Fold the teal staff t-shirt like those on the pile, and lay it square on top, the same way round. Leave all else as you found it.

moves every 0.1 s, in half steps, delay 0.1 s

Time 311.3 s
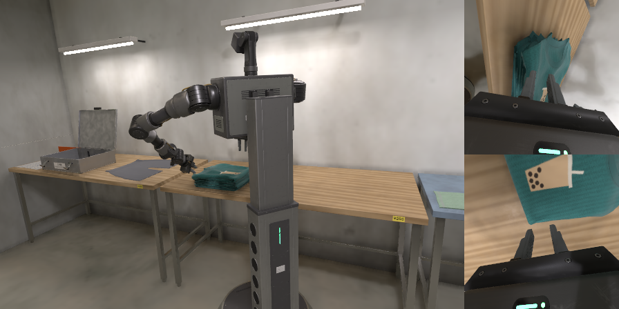C513 R510611743496600502410495544033e562507733 L431631711534561571527421555023e378546625

R497500501 B510500535
L494502499 B514501548
R491500500 B517501559
B518501567
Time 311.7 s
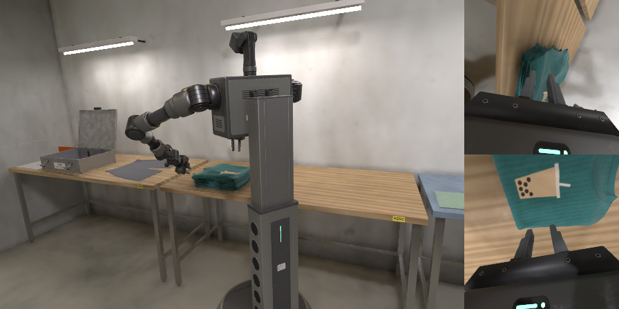C513 R491611745495600501406495533033e541507741 L416631703525562575521421558023e373546609

B520501571
L501498496 B520501573
R501500498 B520501571
B518501567
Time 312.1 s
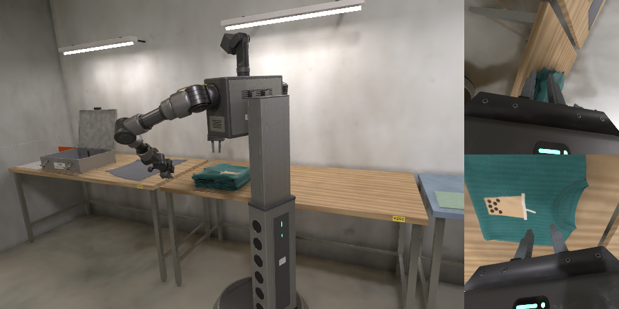C513 R456611741495600500401495513033e506507748 L392631685509561578508421561023e370546583

L500500500 B516501557
L501500501 B512501545
R506498501 B509501531
L505496504 B505500516
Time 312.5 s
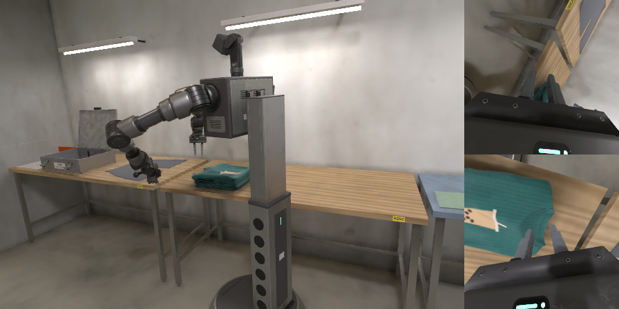C513 R431611734496600500400496497033e482507749 L376632668497561579498421561023e371546567

R508498504 L505496504500500500500e499496508
hold
hold
L500500500
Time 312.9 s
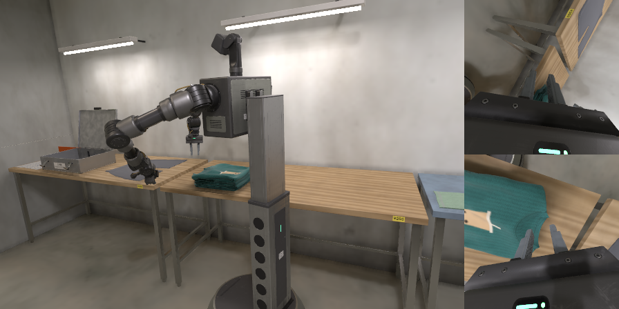C513 R430611734495600500400495495033e481506749 L376631667495561579497421561023e371545567

hold
hold
hold
hold
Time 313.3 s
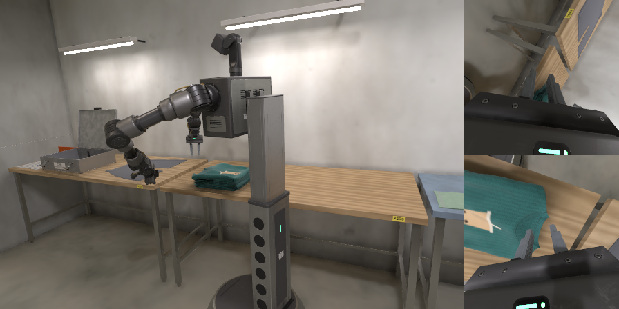C513 R429611733495600500400495495033e481507749 L375631667496561579497421561023e371545567

R505502506500506500500
R505504514500512500504
R507506520500518500500
R509506523500520500507
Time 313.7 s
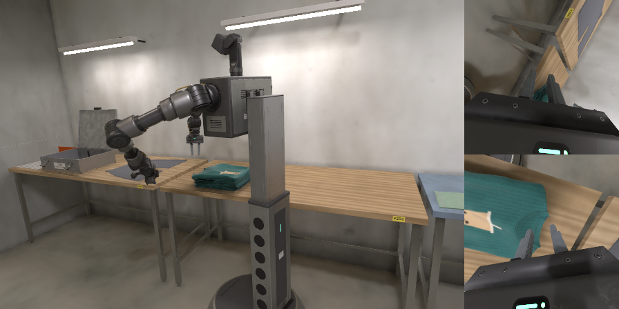C513 R430611735495600500400495500033e482507750 L376631667495561579497421561023e371545567

R513506525500522500500
R512506526499524498511
R513508528499528498500
R512508531500530500510
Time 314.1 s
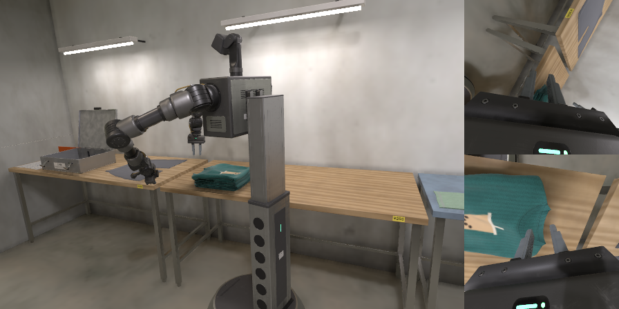C513 R432613740496600500401496516044e485509753 L376631667495561579497421561023e371545567

R513510532500532500500
R515510534498532501504
R516510533498534501500
R516510535500536500505
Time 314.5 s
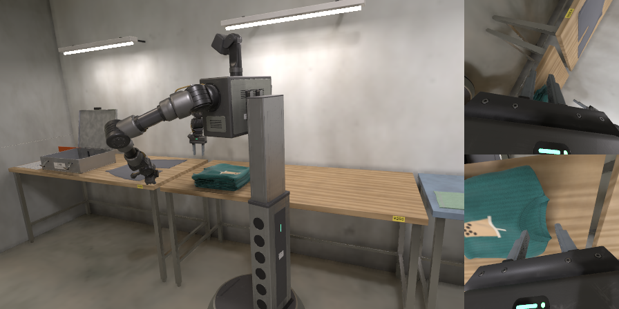C513 R435615746496600500407496537052e489512755 L375631667495561579497421561023e371545567

R516510535499538498500
R514512537499538498504
R514512537500538500500
R516512535500540500505
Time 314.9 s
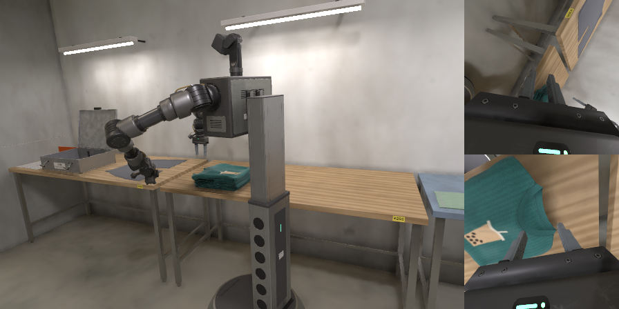C513 R438617754497600501419497559061e492515757 L376631667495561579497421561023e371545567

R516512535500540500500
R517514534499540498505
R515514534499540498500
R513512532500542500505
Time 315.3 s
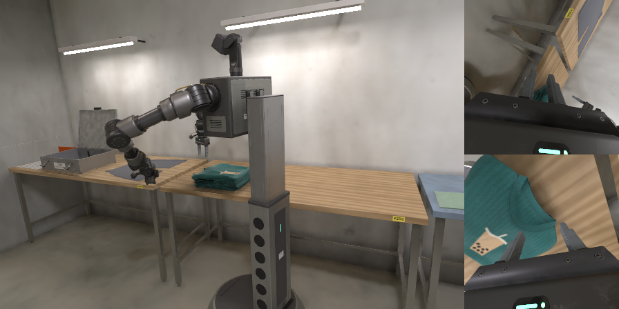C513 R441619761498600501438498579071e495518759 L376631667495561579497421561023e371545567

R512512531500542500500
R515514531500540500505
R513514532500540500500
R512512531500540500504
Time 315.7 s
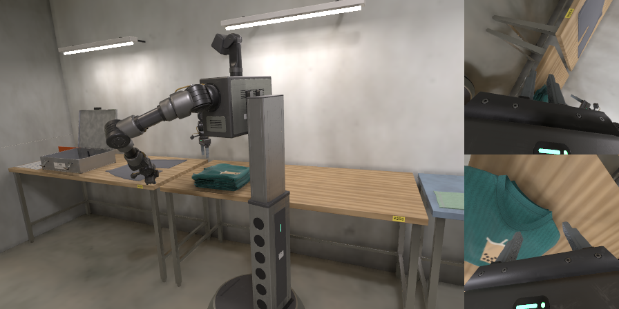C513 R443622767498600501463498593081e497521760 L376631667495561579497421561023e371545567

R513514528499540498500
R512512526499538498503
R510512525500538500500
R511512522500536500500
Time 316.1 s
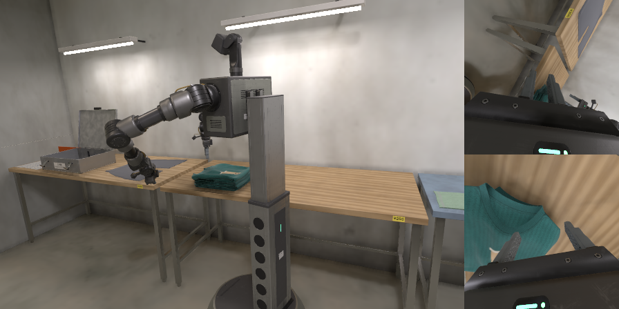C513 R445625772499600501489499599088e498525760 L376631667495561579497421561023e371545567

R510512520500534500500
R508512521500532500500
R508512519500532500500
R507510517499530498500
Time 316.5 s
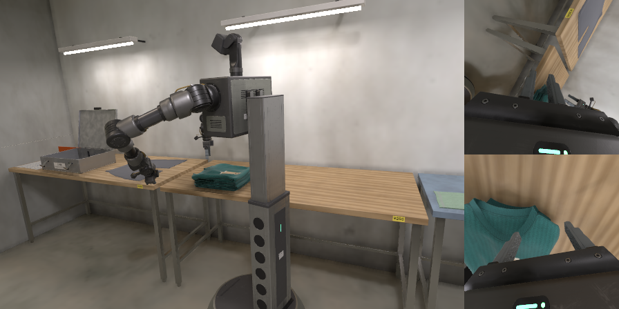C513 R447627777499600501512499599088e498528759 L376631667495561579497421561023e371545567

R506508515499528498500
R505510514500526500500
R505510511500524500500
R505508511500522500500
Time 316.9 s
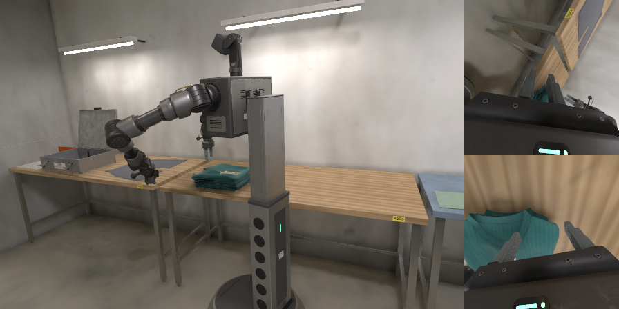C513 R448629779500600500531500595088e498530759 L375631667495561579497421561023e371545567

R504506509500520500500
R503506508500516500500
R504504505500510500500
hold
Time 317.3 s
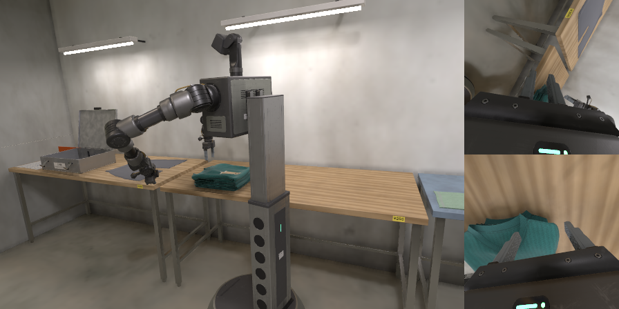C513 R449630781500600500543500590088e498532758 L376631667495561579497421561023e371545567

hold
R500498500
hold
hold
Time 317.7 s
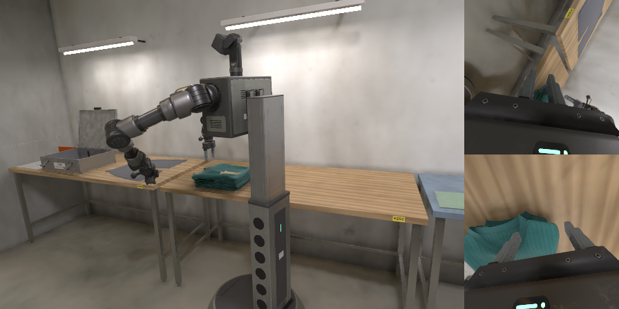C513 R449630781500600500544500590088e498532758 L376631667495561579497421561023e371545567

R509500496498500501500
R520502490497500502500
R531504488494500502500
R534506485492500503503
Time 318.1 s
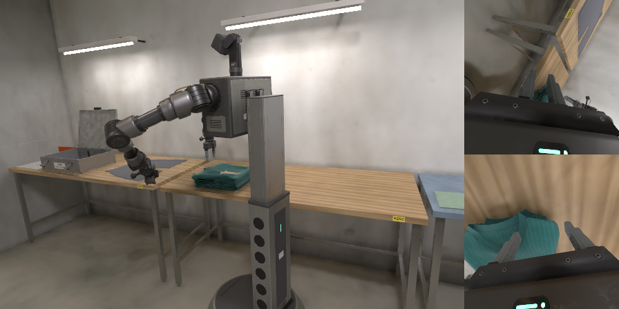C513 R453631780499600498544502590088e502531760 L375631667496561579497421561023e371545567

R534510485491500504500
R533514484492500506500
R529518486494500505500
R526520488492500503500
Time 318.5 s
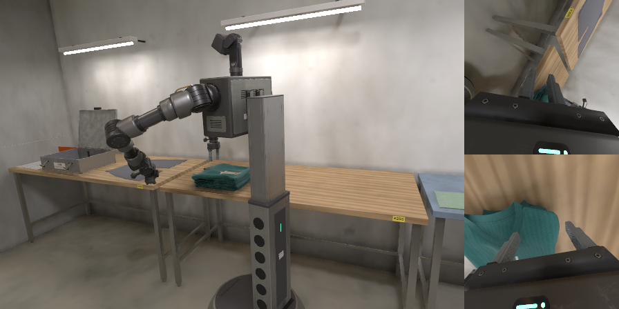C513 R459633777496600493544508590091e511533763 L376631667496561579497421561023e371545567

R519520492492500503500
R514518495494500502500
R508512497
hold
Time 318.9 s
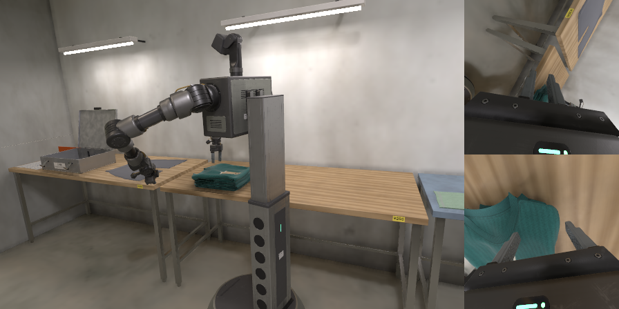C513 R462637776495599489543512589091e513535764 L376631667495561579497421561023e371545567

hold
hold
R499502498
R499506498
R500510497
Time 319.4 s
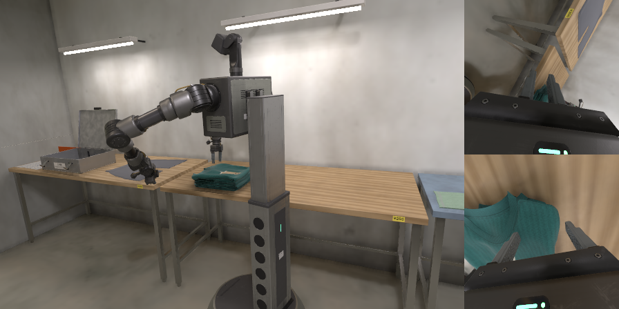C513 R462637776495599489543512589091e513535764 L376631667495561579497421561023e371545567

R500510500
R500510500501500502500
R500510500
R502512499
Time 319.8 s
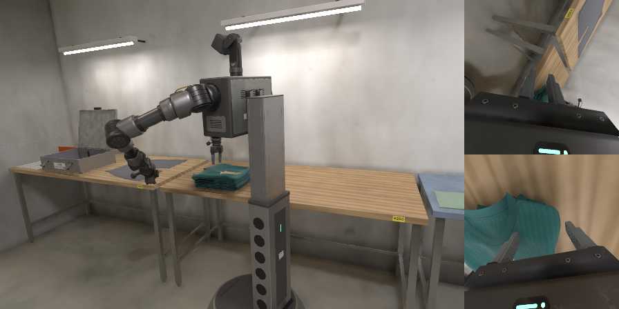C513 R462639776494599489543512589091e513537763 L376631667495561579497421561023e371545567

R502512499
R500510500
R500508500
R500510500
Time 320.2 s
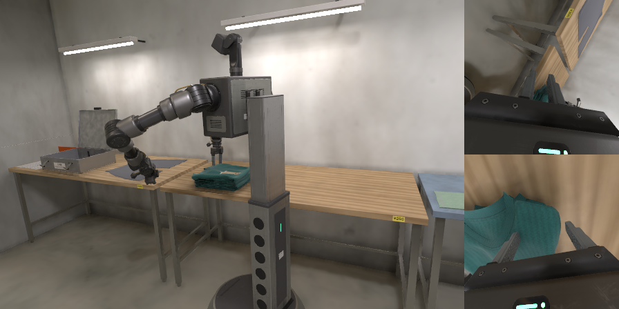C513 R462641776494599489543512589091e513538763 L376631667495561579497421561023e371545567

R500510500
R500510500
R500510500
R500510500
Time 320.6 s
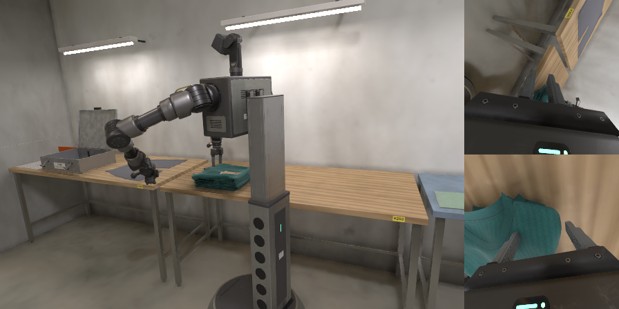C513 R462644776494599489543512589091e512539762 L376631667495561579497421561023e371545567

R500510500
R500510500
R500510500
R500510500
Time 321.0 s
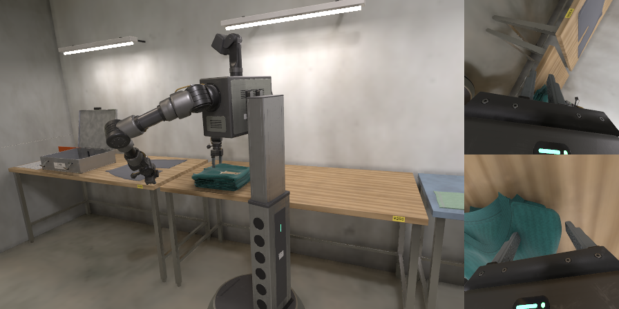C513 R462646776494599489543512589091e511541761 L376631667495561579497421561023e371545567

R500510500
R500508500
hold
R500500500
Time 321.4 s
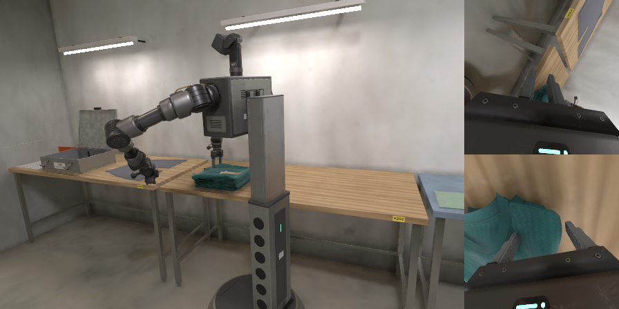C513 R462647776494599489543512589091e510542761 L376631667495561579497421561023e371545567

hold
R500500500500500500500
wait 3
R500500500500500500494
R500500497
R499500496500500500489
R498500494
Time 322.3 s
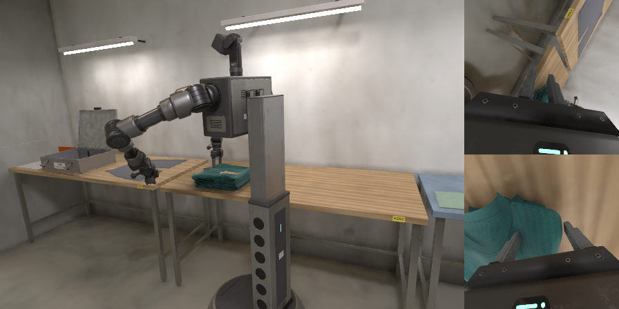C513 R462647775494599489543513589080e511542761 L376631667495561579497421561023e371545567

R496500495502500499494
R496498495
R496498495503500498494
R498498494503500498500
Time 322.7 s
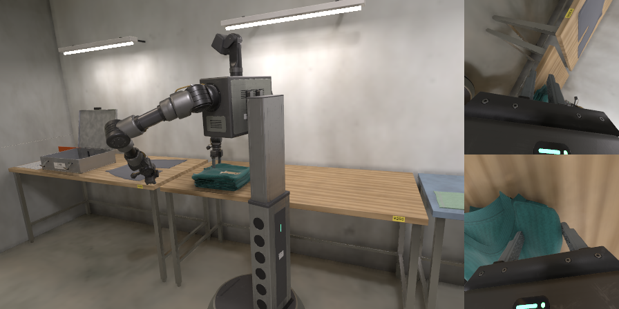C513 R461646774495599490543511589069e510541761 L376631667495561579497421561023e371545567

R498498494503500498495
R498498494503500498500
R496500495504500499494
R497500492504500499500
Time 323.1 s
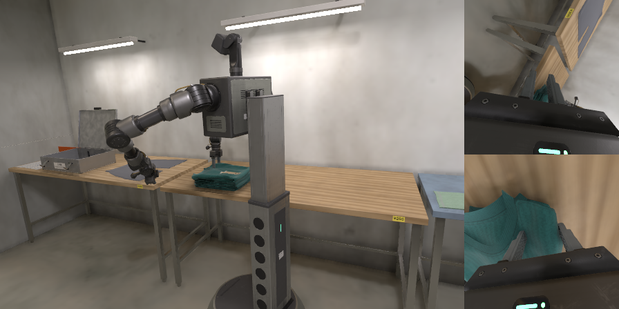C513 R460646773496600492543509590058e510541761 L376631667495561579497421561023e371545567

R498498494503500498495
R498498494503500498500
R496500495503500498494
R495500494503500498500
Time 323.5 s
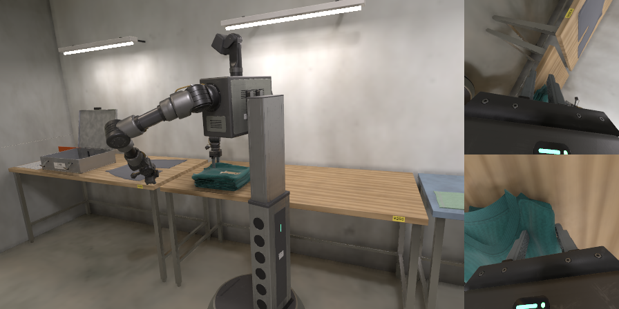C513 R460646772497600494543506590047e510541761 L376631667495561579497421561023e371545567

R496500495503500498494
R497500492
R498500494501500502495
R495500494
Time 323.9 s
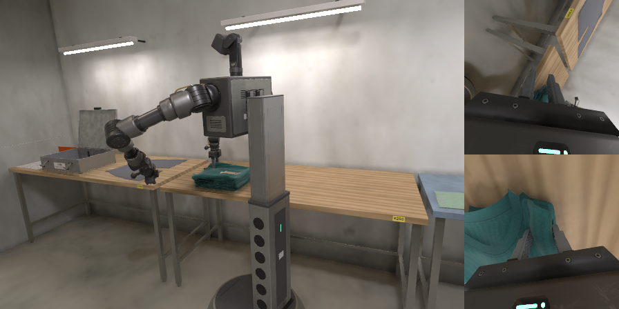C513 R459646771498600496544505590037e509541761 L376631667495561579497421561023e371545567

R498500494502500499494
R497500492
R496500495502500499495
R495500494
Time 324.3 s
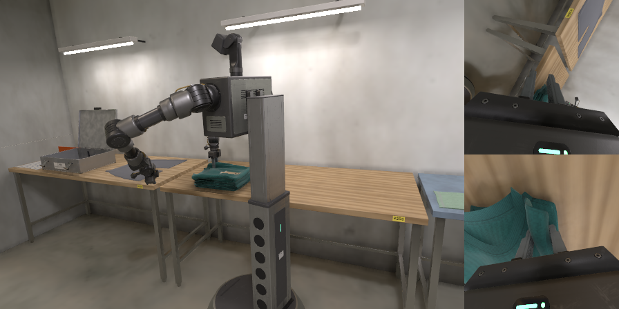C513 R459646769498600496544504590026e508541760 L376631667495561579497421561023e371545567

R498500494
hold
hold
hold
hold
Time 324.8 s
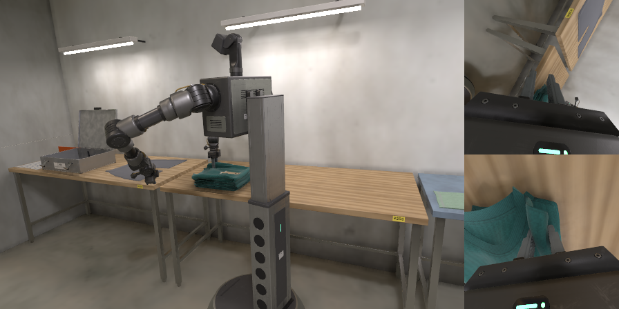C513 R458645769498600497544504590026e508541760 L376631667495561579497421561023e371545567

R499500498500500500496
R498500497
R496500495500500500490
R498498494498500501500
R498498494497500502500
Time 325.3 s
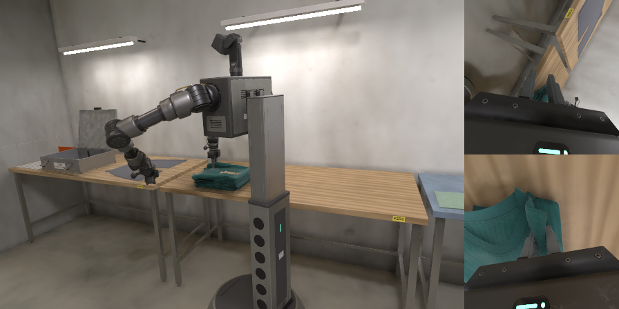C513 R458645768498600496543504590017e508541760 L376631667495561579497421561023e371545567

R498498497492500503500
R498498497491500504500
R498496497491500509500
R499498496491502511500
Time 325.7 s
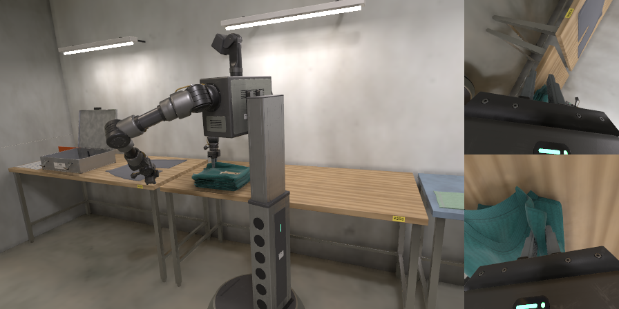C513 R457645767495599491543510590017e510541761 L376631667495561579497421561023e371545567

R500498497488502514500
R502496499485502516500
R500496500484502519500
R499496498484502519500
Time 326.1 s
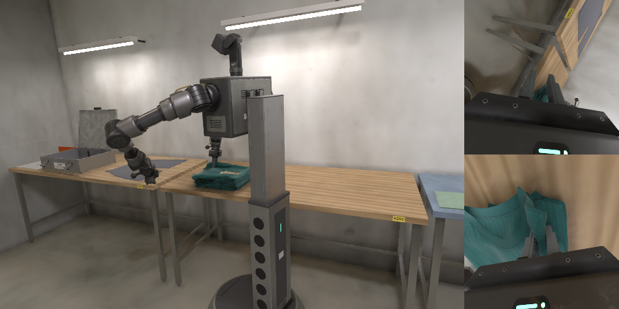C513 R457644767485597482543523587017e517542763 L376631667495561579497421561023e371545567

R498494497482502520500
R498494497481504521500
R500494497480506524500
R499496496479506525500
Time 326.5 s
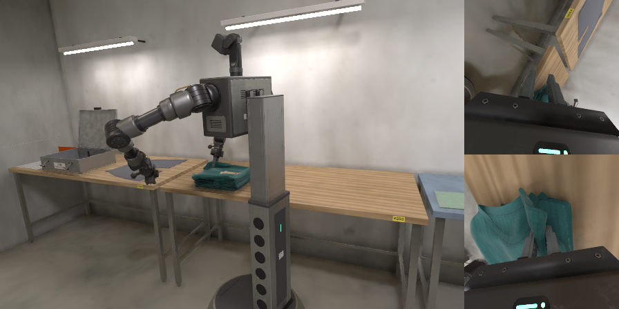C513 R457643766471591471540539583017e524544764 L375631667495561579497421561023e371545567

R500496497478506524500
R499494498478506524500
R499494498478506524500
R498496497478508524503
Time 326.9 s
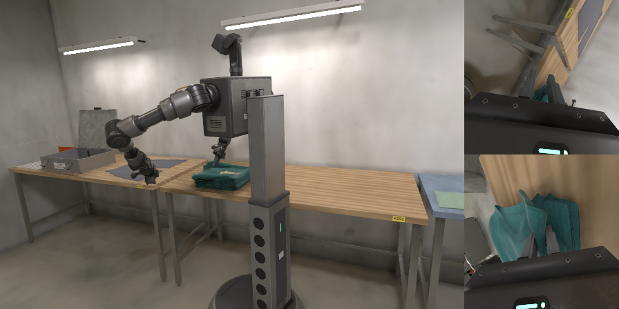C513 R457642766456580460536557574017e529548763 L376631667495561579497421561023e371545567

R499496498478508524500
R499494498479508522500
R502496499478508521500
R500496497480510520500
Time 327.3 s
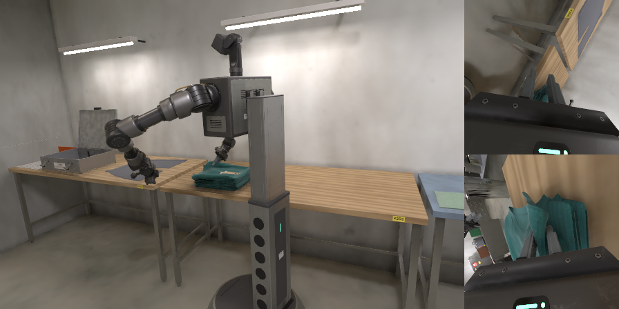C513 R457641766443566451530572562020e532553761 L376631667495561579497421561023e371545567

R500498497481510518500
R499496498482508516500
R499496498483508515500
R499498498487506512500
